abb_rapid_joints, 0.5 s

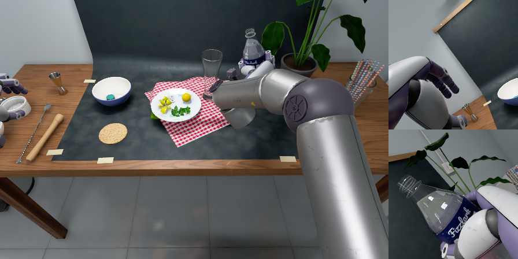R joints -18 63 75 40 -67 26, 785 -125 213, 96 23 -14, 27 -92 30, 38, tips 17 28 135, 26 85 137, 5 80 136, -15 84 133. L joints 35 12 129 -35 -47 1, 509 508 229, 66 7 -74, -74 -7 -67, 42, tips 16 -23 137, 25 -80 138, 5 -81 138, -15 -81 134. Camera 74 13 635, 67 5 -74, 7 -100 -1
T_ROB_R: MoveAbsJ [-18.2,62.8,74.7,40.1,-67.0,25.6], vmax, fine, tool0;
T_ROB_R: g_MoveTo 38.1;
T_ROB_R: Set_thumb [17.1,27.9,135.0];
T_ROB_R: Set_index [25.6,85.1,136.7];
T_ROB_R: Set_middle [5.5,80.0,136.5];
T_ROB_R: Set_ring [-14.8,83.9,132.9];
T_ROB_L: MoveAbsJ [34.8,11.6,129.0,-35.4,-47.3,1.2], vmax, fine, tool0;
T_ROB_L: g_MoveTo 41.5;
T_ROB_L: Set_thumb [16.1,-22.7,136.9];
T_ROB_L: Set_index [25.1,-80.2,138.1];
T_ROB_L: Set_middle [5.5,-81.1,137.7];
T_ROB_L: Set_ring [-14.5,-81.3,133.7];

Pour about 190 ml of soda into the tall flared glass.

T_ROB_R: MoveAbsJ [-18.4,63.0,73.9,40.9,-66.9,24.3], vmax, fine, tool0;
T_ROB_R: g_MoveTo 23.5;
T_ROB_R: Set_thumb [20.6,50.9,129.1];
T_ROB_R: Set_index [26.7,68.3,134.0];
T_ROB_R: Set_middle [5.5,75.9,135.3];
T_ROB_R: Set_ring [-17.7,78.7,131.8];
T_ROB_L: MoveAbsJ [35.0,11.6,128.8,-35.8,-47.0,1.4], vmax, fine, tool0;
T_ROB_L: g_MoveTo 41.9;
T_ROB_L: Set_thumb [16.2,-22.5,136.9];
T_ROB_L: Set_index [25.1,-79.4,138.1];
T_ROB_L: Set_middle [5.5,-81.3,137.8];
T_ROB_L: Set_ring [-14.7,-81.4,133.7];
